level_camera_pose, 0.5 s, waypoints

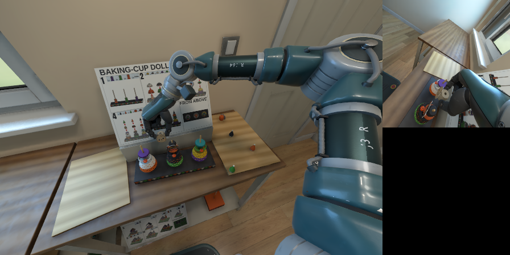R -105 311 298, 4 100 -9, -97 2 -25, 13, tips 15 26 124, 15 65 126, 7 44 67, -10 42 59, -21 41 54. Base. Head -14 43. Camera 1281, 0 69 73, 100 0 0
R474578324504600491403502475013t500500500i500500500m500500500r500500500l500500500 B500500500 E500500

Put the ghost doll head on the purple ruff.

R455580321503600491403501477000t500505499i500495499r500499500
